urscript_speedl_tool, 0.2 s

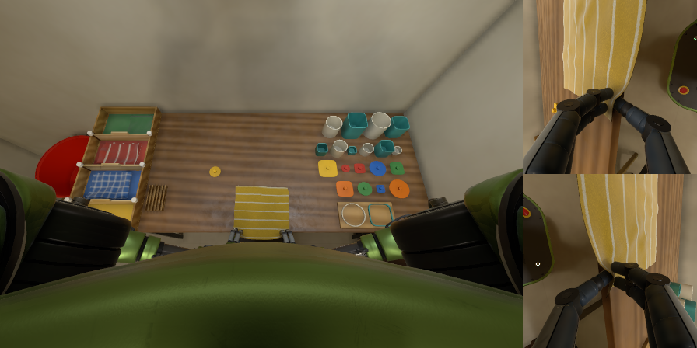R 99 944 81, -17 68 71, 0 -72 69, 0, tips 0 -4 146, 12 10 147, -12 10 146. L -98 944 86, 17 68 71, -1 72 -69, 0, tips 0 9 146, 12 -4 147, -12 -10 147. Base. Head 0 69. Camera 963, 0 93 36, 100 0 0

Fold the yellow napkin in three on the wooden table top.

speedl(in_tool([0.001, -0.005, 0.000, 0.00, 0.00, 0.00]), a=5) # right
rq_move(255) # right
set_thumb([0.000, 0.000, 0.000]) # right
set_index([0.000, -0.011, 0.000]) # right
set_middle([0.000, -0.014, 0.001]) # right
speedl(in_tool([0.001, 0.005, -0.001, 0.00, 0.00, 0.00]), a=5) # left
rq_move(255) # left
set_thumb([0.000, -0.011, 0.000]) # left
set_index([0.000, 0.006, 0.002]) # left
set_middle([0.000, 0.010, 0.001]) # left
set_base([0.000, 0.000, 0.00])
set_head([0.00, 0.00])
